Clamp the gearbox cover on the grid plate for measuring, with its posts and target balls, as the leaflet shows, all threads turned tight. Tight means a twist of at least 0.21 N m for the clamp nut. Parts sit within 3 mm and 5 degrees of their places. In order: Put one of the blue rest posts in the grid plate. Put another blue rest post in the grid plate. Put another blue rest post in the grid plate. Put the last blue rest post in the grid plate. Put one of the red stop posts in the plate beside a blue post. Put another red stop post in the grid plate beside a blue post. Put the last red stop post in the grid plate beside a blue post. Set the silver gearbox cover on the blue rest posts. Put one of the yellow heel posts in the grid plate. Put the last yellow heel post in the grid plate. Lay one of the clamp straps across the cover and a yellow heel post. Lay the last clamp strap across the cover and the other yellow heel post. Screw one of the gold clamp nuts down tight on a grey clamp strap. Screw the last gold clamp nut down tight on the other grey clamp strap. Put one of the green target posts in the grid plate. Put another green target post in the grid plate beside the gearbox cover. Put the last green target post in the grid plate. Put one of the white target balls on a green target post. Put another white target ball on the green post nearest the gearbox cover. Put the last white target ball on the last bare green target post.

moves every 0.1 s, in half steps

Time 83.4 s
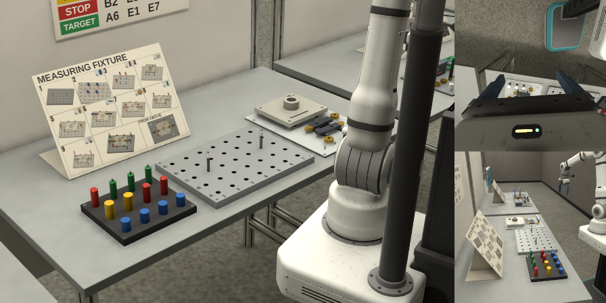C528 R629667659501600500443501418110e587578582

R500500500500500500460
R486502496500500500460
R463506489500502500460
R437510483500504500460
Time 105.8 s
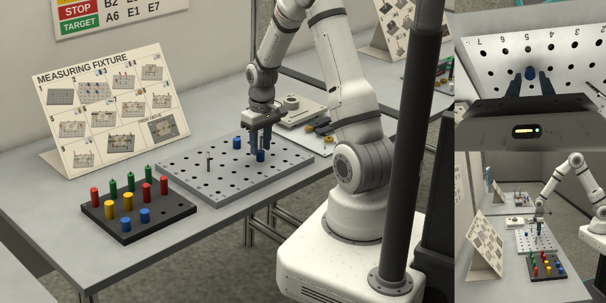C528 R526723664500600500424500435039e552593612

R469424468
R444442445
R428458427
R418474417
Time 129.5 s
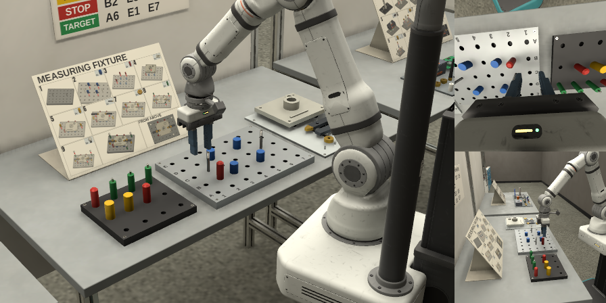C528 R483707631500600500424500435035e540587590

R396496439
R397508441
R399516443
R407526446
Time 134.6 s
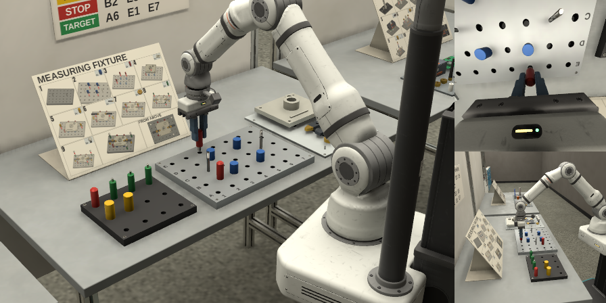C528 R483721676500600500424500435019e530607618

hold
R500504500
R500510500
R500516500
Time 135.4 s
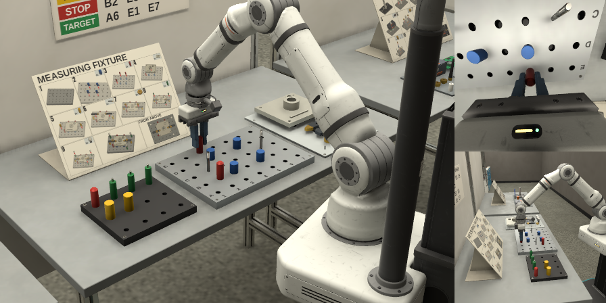C528 R483726676500600500424500435019e529609620

hold
hold
R500504500500500500513
hold
hold
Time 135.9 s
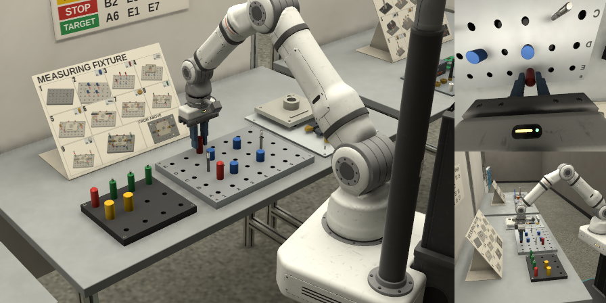C528 R483727676500600500424500435027e529609620

hold
hold
hold
hold
hold
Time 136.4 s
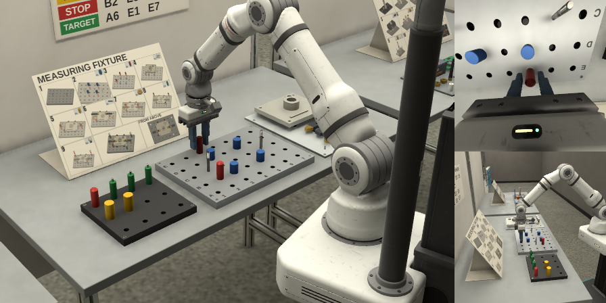C528 R483727676500600500424500435032e529610620

R500460500
R497422499500500500503
R487408487
R476424472
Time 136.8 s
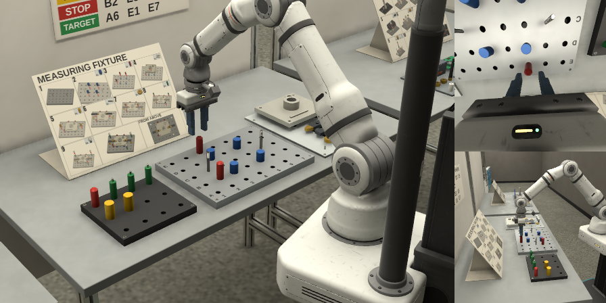C528 R481713675499600501424500435035e531604616

R455444454
R439458436
R429474424
R426484421
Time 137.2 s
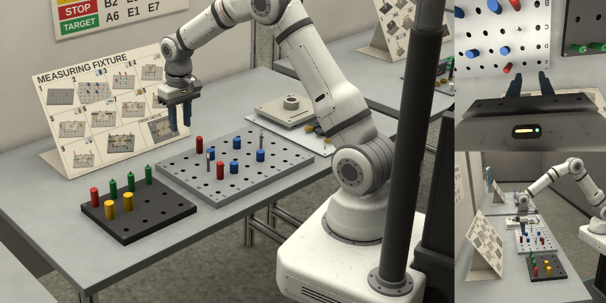C528 R469705662500600501424500435035e529600607

R428494421
R428498421
R426504421
R426506421
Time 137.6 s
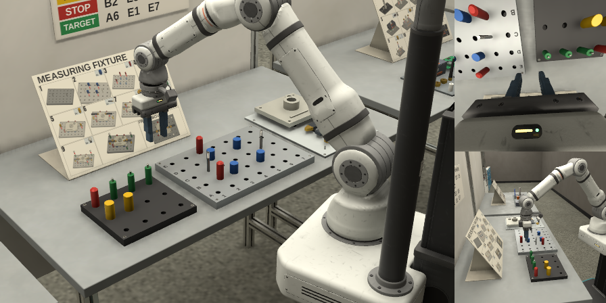C528 R454705645500600501424500435035e522601600

R426510421
R428512421
R428514422
R428516422
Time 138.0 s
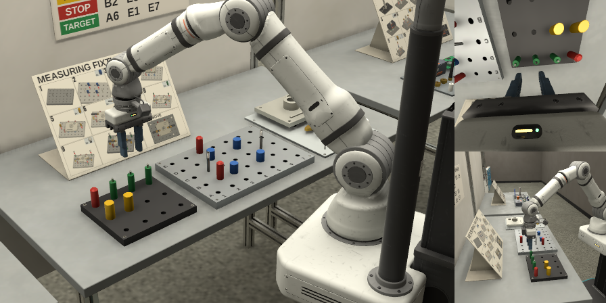C528 R439708629500600500424500435035e514605594

R426520423
R426522423
R433522429
R443522436
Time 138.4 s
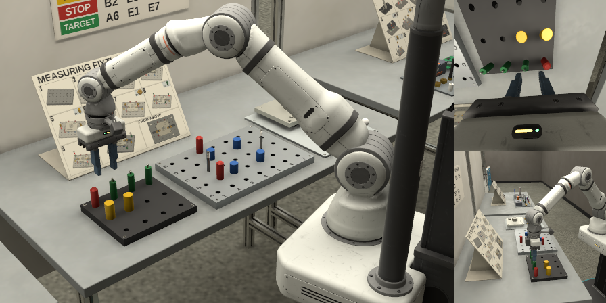C528 R424712614500600500424500435035e504611587

R457522451
R467522464
R482516483
hold
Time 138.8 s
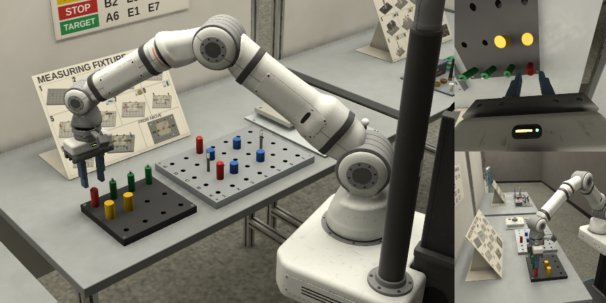C528 R419716608500600500424500435035e499616584

hold
hold
hold
R502512499499500498500
R501526497
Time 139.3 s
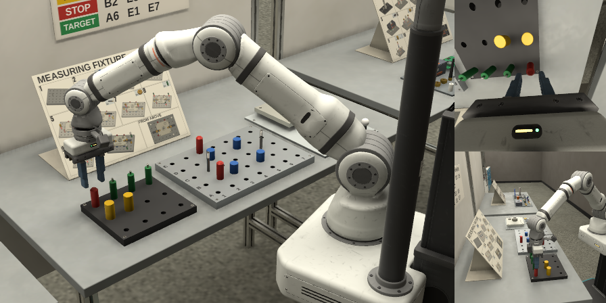C528 R419716608499600500424500435035e499617584

R499536498
R500536500
R500536500
R500532500
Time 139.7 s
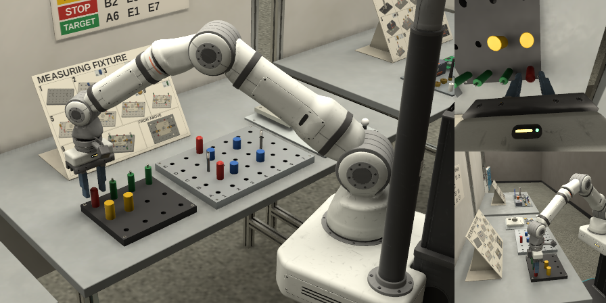C528 R419724608500600500424500435035e496620585

R500520500
hold
hold
R500500500500500500465
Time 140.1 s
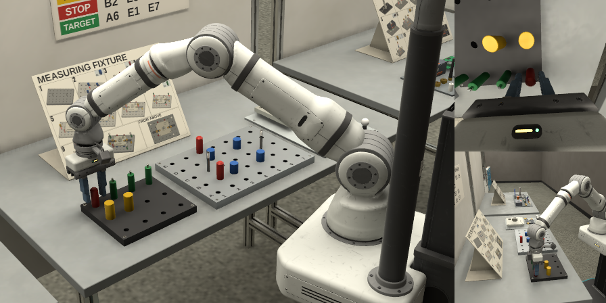C528 R419727608500600500424500435035e496621585

hold
hold
hold
hold
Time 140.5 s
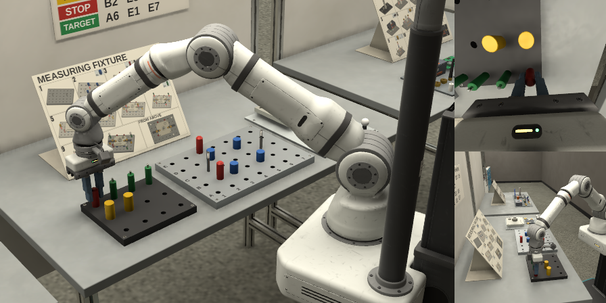C528 R419727608500600500424500435019e496621585

hold
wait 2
R500460500
R503422501
R511400509
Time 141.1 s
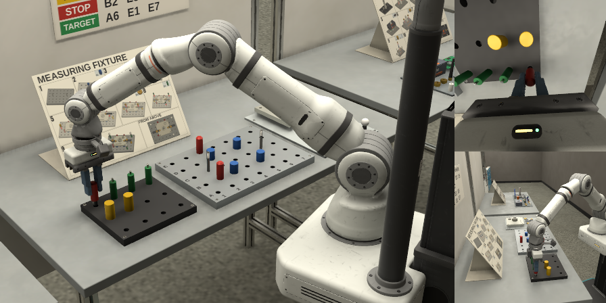C528 R419720608500600500424500435019e498618585

R524410522
R542424543500500500500
R560434562
R576448576
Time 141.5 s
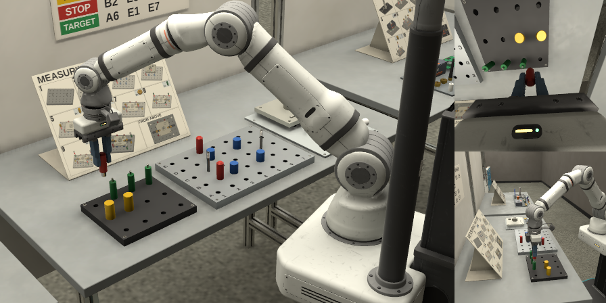C528 R427703616500600500424500435019e507608587

R579462581
R582476583
R582482585
R584488584
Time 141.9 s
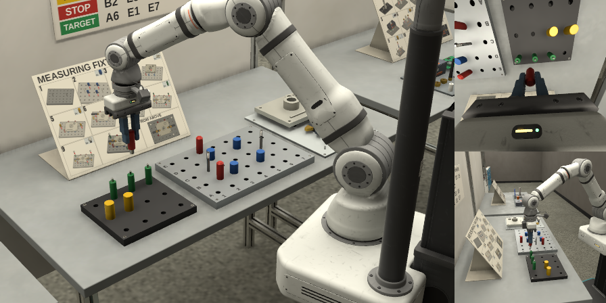C528 R443698633500600500424500435019e518601593

R582494585
R584500584
R584502584
R584508584
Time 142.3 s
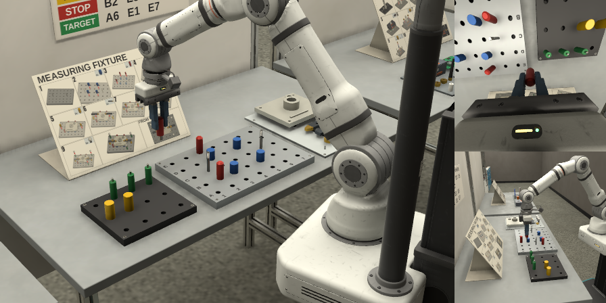C528 R460697650500600500424500435019e527597600

R582512585
R582516585500500500500
R582520585
R582524583
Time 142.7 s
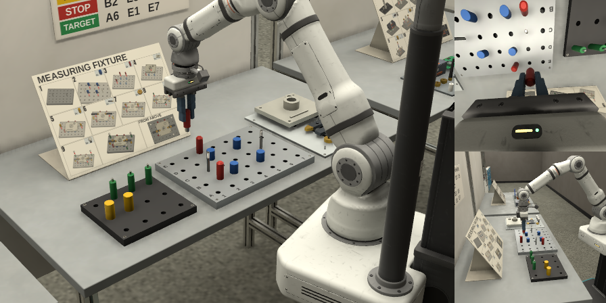C528 R477700668500600499424499435019e533598608

R582530583
R579538579
R576544576
R566552567
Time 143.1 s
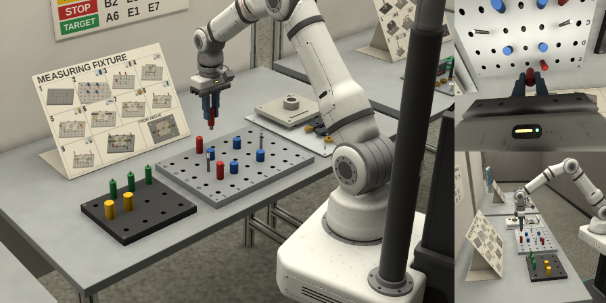C528 R493708684500600499424499435019e538602618

R554556556
R537556536
R519548519
R508530506
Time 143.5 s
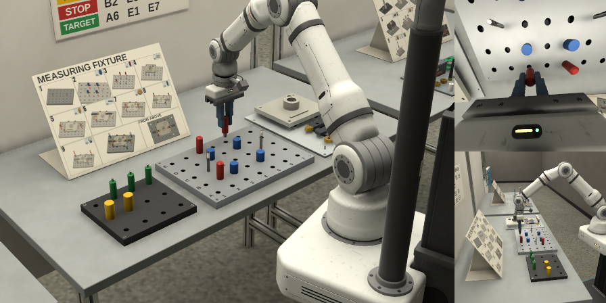C528 R502718692500600499424500435019e540608626

hold
hold
hold
R498504501
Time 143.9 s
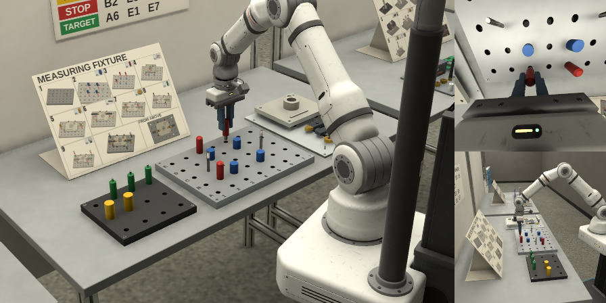C528 R502721693500600500424500435019e539609626

R501512502
R501518502
R500518500
R499520498
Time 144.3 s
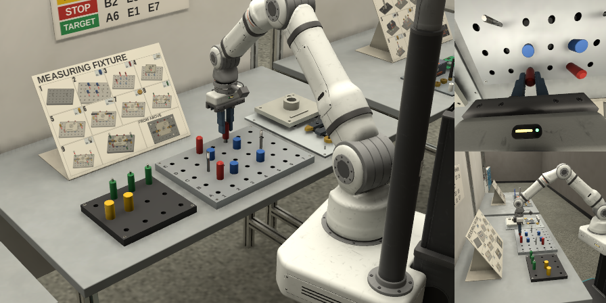C528 R502723693500600499424500435019e539610628

R500524500
R500518500
hold
hold
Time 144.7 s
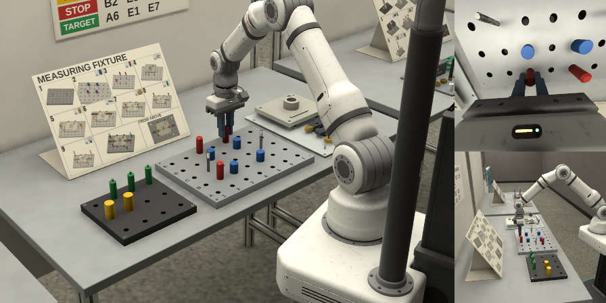C528 R502726693500600500424500435019e538611628

R500504500500500500513
hold
hold
hold
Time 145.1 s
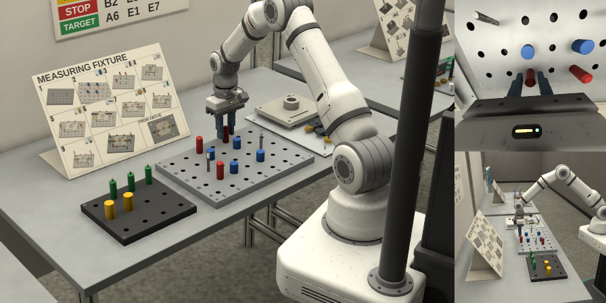C528 R502727693500600500424500435032e538612629

hold
hold
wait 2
R500458500
R503420503500500500534
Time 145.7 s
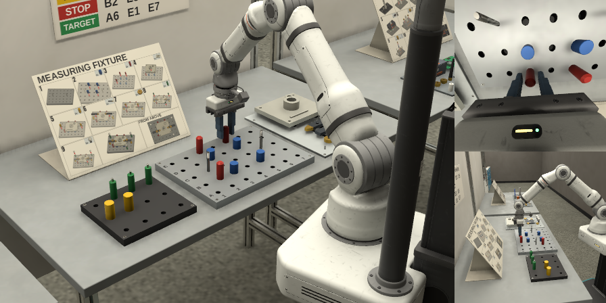C528 R502725693500600500424500435032e539610628

R516406516
R533424531
R556444555
R571458569
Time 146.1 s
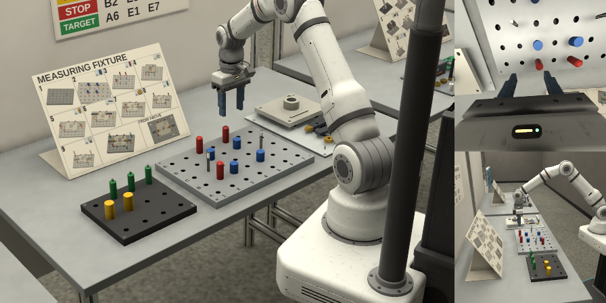C528 R508709699500600500424500435062e544605626

R582472578
R583482580
R584492582500500500500
R584498582
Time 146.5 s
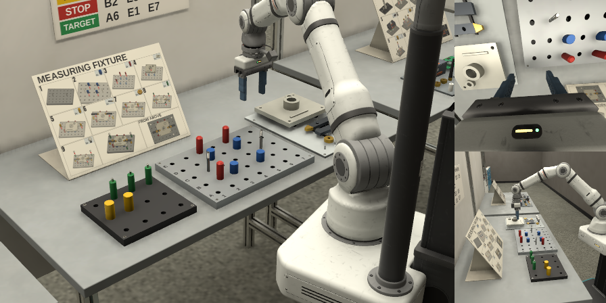C528 R523704713500600500424500435066e552610634

R586506581
R586510581
R583516580
R581526579
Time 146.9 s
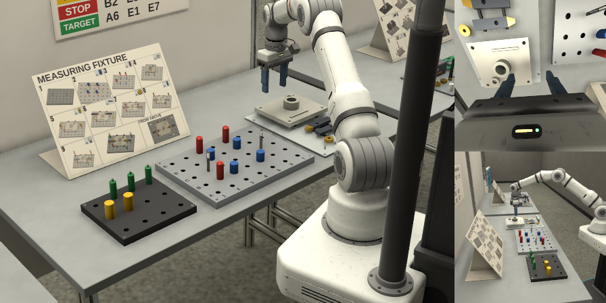C528 R542706732500600500424500435066e560621644

R572536571
R562544560
R542546539
R524544522
